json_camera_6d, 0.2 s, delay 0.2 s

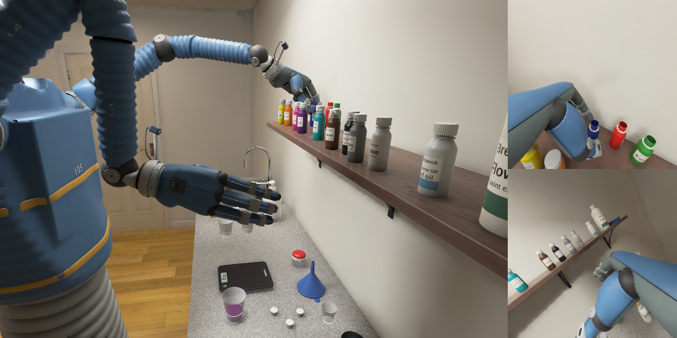R -18 61 721, 72 23 65, 64 14 -76, 154, tips 26 -17 196, 37 167 199, 7 168 200, -22 168 194. L 253 -255 1151, 47 87 -13, -62 23 -75, 35, tips 27 -33 198, 27 -118 200, 11 -70 120, -18 -64 107. Camera 781, 0 -96 -29
{"right": {"position": [-0.018, 0.061, 0.721], "rotation": [0.265, -0.963, 0.045, 0.640, 0.141, -0.755], "gripper": 0.154, "thumb": [0.026, -0.017, 0.196], "index": [0.037, 0.167, 0.199], "middle": [0.007, 0.168, 0.200], "ring": [-0.022, 0.168, 0.194]}, "left": {"position": [0.253, -0.255, 1.151], "rotation": [0.629, -0.436, -0.644, -0.616, 0.225, -0.755], "gripper": 0.035, "thumb": [0.027, -0.033, 0.198], "index": [0.027, -0.118, 0.200], "middle": [0.011, -0.070, 0.120], "ring": [-0.018, -0.064, 0.107]}}

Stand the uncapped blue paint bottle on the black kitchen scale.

{"right": {"position": [-0.017, 0.061, 0.721], "rotation": [0.265, -0.963, 0.044, 0.640, 0.141, -0.755], "gripper": 0.154, "thumb": [0.026, -0.017, 0.196], "index": [0.037, 0.167, 0.199], "middle": [0.007, 0.168, 0.200], "ring": [-0.022, 0.168, 0.194]}, "left": {"position": [0.253, -0.255, 1.151], "rotation": [0.628, -0.437, -0.644, -0.616, 0.226, -0.755], "gripper": 0.024, "thumb": [0.027, -0.040, 0.198], "index": [0.028, -0.109, 0.200], "middle": [0.011, -0.070, 0.120], "ring": [-0.018, -0.064, 0.107]}}
